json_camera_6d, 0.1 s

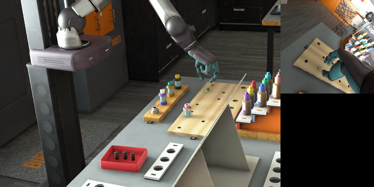R 262 -61 1832, 8 91 40, 91 11 -41, 24, tips 15 27 124, 24 66 125, 6 66 126, -10 40 66, -21 39 60. Base. Camera 733, -8 -92 -38
{"arm": {"position": [0.262, -0.061, 1.832], "rotation": [0.415, -0.398, 0.818, 0.907, 0.106, -0.409], "gripper": 0.024, "thumb": [0.015, 0.027, 0.124], "index": [0.024, 0.066, 0.125], "middle": [0.006, 0.066, 0.126], "ring": [-0.010, 0.040, 0.066], "little": [-0.021, 0.039, 0.060]}, "base": [0.000, 0.000, 0.000]}

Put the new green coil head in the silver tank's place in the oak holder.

{"arm": {"position": [0.267, -0.053, 1.839], "rotation": [0.408, -0.399, 0.821, 0.910, 0.101, -0.403], "gripper": 0.024, "thumb": [0.015, 0.027, 0.124], "index": [0.024, 0.066, 0.125], "middle": [0.006, 0.066, 0.126], "ring": [-0.010, 0.040, 0.065], "little": [-0.021, 0.039, 0.060]}, "base": [0.000, 0.000, 0.000]}
